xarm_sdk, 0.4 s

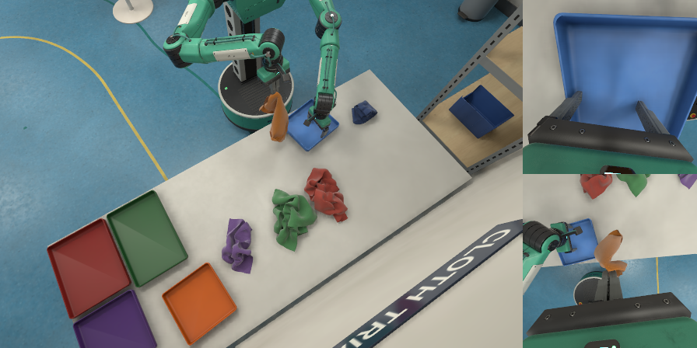R 655 -280 1124, 11 1 -99, 8 -100 0, 2. L 743 -83 796, 0 0 -100, -100 -1 0, 102. Base. Camera 1210 -665 2015, -31 17 -94, 52 85 -1
right.set_servo_cartesian([654.9, -279.8, 1124.5, -179.9, -6.6, 4.8])
right.set_gripper_position(13)
left.set_servo_cartesian([742.9, -83.5, 796.4, -180.0, 0.0, -89.4])
left.set_gripper_position(786)
base.move(0.0, 0.0, 0.0)

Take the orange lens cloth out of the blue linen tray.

right.set_servo_cartesian([682.3, -352.9, 1113.9, -180.0, -6.1, 2.2])
right.set_gripper_position(0)
left.set_servo_cartesian([745.3, -82.7, 799.9, -180.1, 0.2, -89.6])
left.set_gripper_position(784)
base.move(0.1, 0.0, 0.0)
